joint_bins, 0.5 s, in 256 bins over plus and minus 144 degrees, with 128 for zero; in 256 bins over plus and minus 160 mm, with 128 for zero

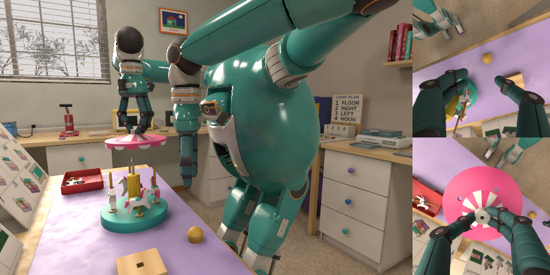R joints 106 33 -66 97 94 -97 -41, 422 32 218, -1 1 -100, -61 79 1, 17, tips 0 -18 146, 12 17 146, -12 17 146. L joints 94 90 -82 132 -87 75 129, 361 276 143, -1 -1 -100, 40 92 -1, 48, tips 0 33 145, 12 -32 146, -12 -32 147. Torso joints 445. Base. Camera 537 723 298, -43 -89 -16, -90 44 0

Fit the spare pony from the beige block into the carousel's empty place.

133 113 126 107 126 129 123 5 128 128 128 128 128 128 128 128 128 121 128 125 127 120 122 148 97 128 128 128 128 128 128 128 128 128 127 128 128 128
